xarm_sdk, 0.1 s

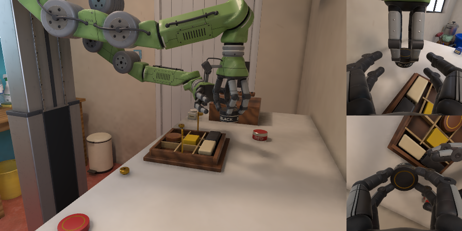R 661 -36 168, 0 0 -100, -64 77 0, 40, tips 18 -28 146, 18 28 146, -18 29 146, -18 -29 146. L 626 8 169, 62 -76 -18, -77 -63 0, 86, tips 18 51 147, 18 -51 147, -18 -51 147, -18 51 147. Base. Camera 763 -740 333, -36 90 -26, 93 37 0
right.set_servo_cartesian([660.6, -36.2, 168.3, 179.9, -0.1, -140.5])
right.set_gripper_position(271)
right.move_thumb(18.3, -27.8, 146.2)
right.move_index(18.4, 28.3, 146.0)
right.move_middle(-18.4, 28.8, 145.8)
right.move_ring(-18.4, -28.6, 146.2)
left.set_servo_cartesian([626.3, 7.7, 169.0, 179.3, -79.9, -50.0])
left.set_gripper_position(577)
left.move_thumb(18.1, 50.9, 146.8)
left.move_index(18.4, -50.8, 146.6)
left.move_middle(-18.4, -50.7, 146.9)
left.move_ring(-18.4, 50.6, 147.0)
base.move(0.0, 0.0, 0.0)

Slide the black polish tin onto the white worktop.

right.set_servo_cartesian([660.4, -36.2, 168.7, 179.9, -0.1, -140.5])
right.set_gripper_position(171)
right.move_thumb(18.3, -16.7, 143.5)
right.move_index(19.4, 12.8, 141.3)
right.move_middle(-17.4, 12.3, 141.4)
right.move_ring(-17.4, -12.4, 142.1)
left.set_servo_cartesian([638.6, -9.8, 167.1, 179.4, -79.8, -49.9])
left.set_gripper_position(573)
left.move_middle(-18.4, -50.7, 146.7)
left.move_ring(-18.4, 50.9, 147.0)
base.move(-0.1, 0.0, 0.0)
